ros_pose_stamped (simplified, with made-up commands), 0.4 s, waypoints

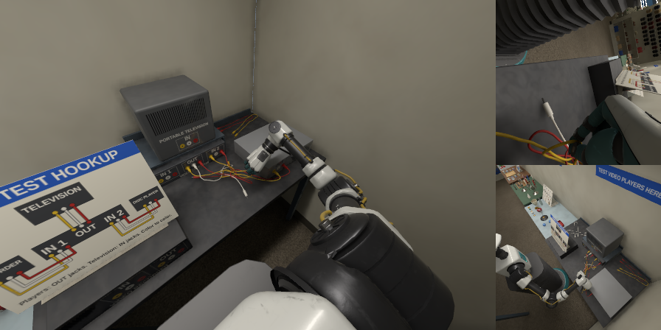R 447 -374 98, 46 21 -86, -41 91 0, 0, tips 14 42 124, 17 51 125, 7 45 63, -10 43 56, -22 42 51. Base. Head -38 45. Camera 67 -56 668, 53 -43 -73, -62 -79 1
pose: {position: {x: 0.4473, y: -0.3744, z: 0.0977}, orientation: {x: -0.204, y: 0.943, z: 0.057, w: 0.257}}
gripper: {position: 0.0000}
thumb: {thumb_x: 0.0142, thumb_y: 0.0423, thumb_z: 0.1240}
index: {index_x: 0.0174, index_y: 0.0509, index_z: 0.1255}
middle: {middle_x: 0.0065, middle_y: 0.0448, middle_z: 0.0628}
ring: {ring_x: -0.0101, ring_y: 0.0430, ring_z: 0.0559}
little: {little_x: -0.0218, little_y: 0.0420, little_z: 0.0508}
base: {forward: 0.0000, left: 0.0000, turn_left: 0.000}
head: {pan: -0.667, tilt: 0.790}

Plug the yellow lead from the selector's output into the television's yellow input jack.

pose: {position: {x: 0.4357, y: -0.3740, z: 0.1000}, orientation: {x: -0.196, y: 0.945, z: 0.056, w: 0.257}}
gripper: {position: 0.0005}
thumb: {thumb_x: 0.0172, thumb_y: 0.0588, thumb_z: 0.1177}
index: {index_x: 0.0198, index_y: 0.0334, index_z: 0.1179}
middle: {middle_x: 0.0066, middle_y: 0.0445, middle_z: 0.0629}
ring: {ring_x: -0.0102, ring_y: 0.0433, ring_z: 0.0558}
little: {little_x: -0.0215, little_y: 0.0420, little_z: 0.0508}
base: {forward: 0.0001, left: 0.0000, turn_left: -0.001}
